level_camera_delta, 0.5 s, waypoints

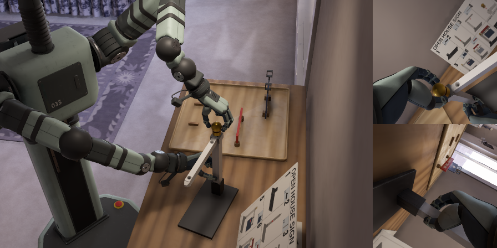R 41 1083 1015, 81 42 -41, 45 -1 89, 19, tips 13 23 104, 20 55 106, 5 55 106, -9 36 47. L 43 871 1010, -1 100 0, -96 -1 30, 33, tips 13 -17 104, 20 -62 105, 6 -61 105, -8 -34 55. Base. Camera 1918, -3 65 76, 100 5 0

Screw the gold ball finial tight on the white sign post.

R500500500500500500485t502516495i499490497m499491497r500500500 L501500501500524500481t500496500i500505500m500504501r500500500 B500500500
